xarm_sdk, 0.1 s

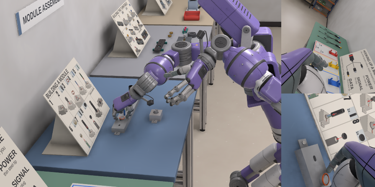R 636 76 37, 17 -41 -90, 92 39 0, 19, tips 15 23 124, 16 71 126, 6 43 74, -10 40 66. L 378 482 372, 90 2 -43, 14 -95 26, 96, tips 15 12 123, 21 -106 124, 4 -106 125, -13 -107 122. Base. Camera 203 1880 988, 17 -89 -41, -99 -17 -5
right.set_servo_cartesian([636.3, 76.4, 36.9, 179.8, 26.2, 112.8])
right.set_gripper_position(171)
right.move_thumb(14.6, 23.0, 124.2)
right.move_index(15.5, 71.2, 125.8)
right.move_middle(5.8, 43.3, 74.1)
right.move_ring(-9.8, 40.1, 66.0)
left.set_servo_cartesian([377.6, 482.1, 371.7, 148.5, -59.7, 36.5])
left.set_gripper_position(850)
left.move_thumb(15.0, 12.0, 123.1)
left.move_index(21.1, -105.6, 124.2)
left.move_middle(3.9, -106.2, 125.3)
left.move_ring(-12.6, -106.9, 121.5)
base.move(0.0, 0.0, 0.0)

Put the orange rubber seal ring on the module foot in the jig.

right.set_servo_cartesian([636.2, 76.5, 36.5, 179.8, 26.2, 112.8])
right.set_gripper_position(156)
right.move_thumb(14.7, 25.4, 124.2)
right.move_index(14.9, 68.1, 125.3)
right.move_middle(5.7, 43.4, 74.2)
right.move_ring(-9.8, 39.9, 66.0)
